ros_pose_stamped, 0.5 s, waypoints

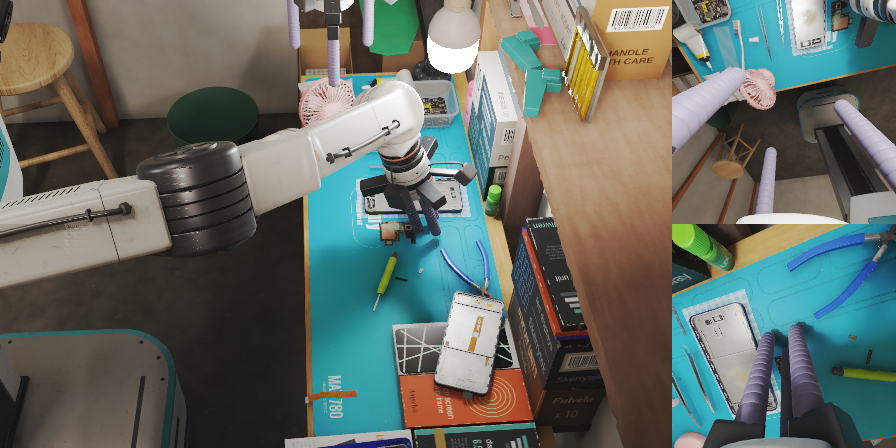R 739 104 22, 31 -1 -95, 45 -88 16, 21. L 592 267 246, 0 0 -100, 0 -100 0, 116. Camera 566 -740 980, 2 66 -75, 100 -4 -1
right_pose: {position: {x: 0.7393, y: 0.1043, z: 0.0225}, orientation: {x: 0.957, y: 0.243, z: 0.151, w: 0.045}}
right_gripper: {position: 0.0211}
left_pose: {position: {x: 0.5924, y: 0.2675, z: 0.2463}, orientation: {x: 1.000, y: 0.000, z: -0.001, w: 0.000}}
left_gripper: {position: 0.1160}

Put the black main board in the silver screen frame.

right_pose: {position: {x: 0.7177, y: 0.1007, z: 0.0156}, orientation: {x: 0.961, y: 0.230, z: 0.150, w: 0.046}}
left_pose: {position: {x: 0.5926, y: 0.2675, z: 0.2470}, orientation: {x: 1.000, y: 0.000, z: 0.000, w: 0.000}}
